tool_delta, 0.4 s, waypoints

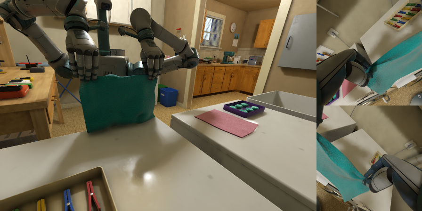R -205 84 450, -6 100 8, 58 10 -81, 0, tips 17 36 123, 22 52 120, 4 48 122, -12 48 120, -28 50 106. L -34 90 568, -3 99 10, -55 -10 83, 3, tips 16 -46 118, 19 -65 122, 5 -63 124, -13 -58 120, -28 -60 108. Camera 284, 2 35 94, 100 -5 0

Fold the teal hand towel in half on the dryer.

R498533515493500500500t505543473i496476488m501488493 L500468515506500500497t504473483i501522493m500515494r500501500l500500500
